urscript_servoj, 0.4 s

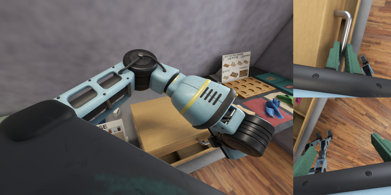R joints -15 127 26 94 124 -87 19, 411 -434 1237, 0 0 -100, 0 -100 0, 110. L joints 106 -8 -101 98 72 -79 62, 367 -140 1043, 40 -8 -91, -69 -68 -24, 12. Torso joints 517. Base. Head 26 43. Camera 88 37 1447, 66 32 -68, 43 -90 0
servoj([-0.2551, 2.2224, 0.4547, 1.6363, 2.1665, -1.5183, 0.3229]) # right
rq_move(0) # right
servoj([1.8532, -0.1453, -1.7699, 1.7038, 1.2594, -1.3738, 1.0763]) # left
rq_move(227) # left
set_torso([0.517])
set_base([0.000, 0.000, 0.0000])
set_head([0.4494, 0.7514])

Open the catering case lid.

servoj([-0.2537, 2.2207, 0.4533, 1.6393, 2.1654, -1.5180, 0.3240]) # right
servoj([1.9248, -0.0745, -1.6960, 1.7443, 1.3019, -1.4098, 1.0086]) # left
rq_move(255) # left
set_head([0.4480, 0.7520])
